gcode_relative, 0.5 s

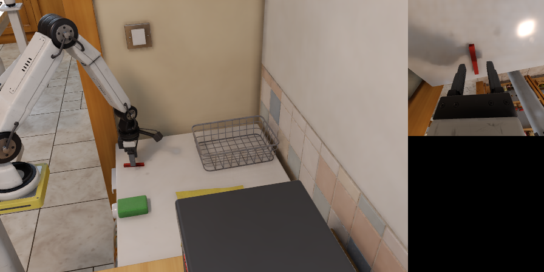R 426 213 37, 0 0 -100, -16 -99 0, 38. Camera 484 -893 864, 14 81 -57, 98 -19 -3

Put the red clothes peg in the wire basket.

G91 G1 X-2.3 Y3.1 Z-21.8
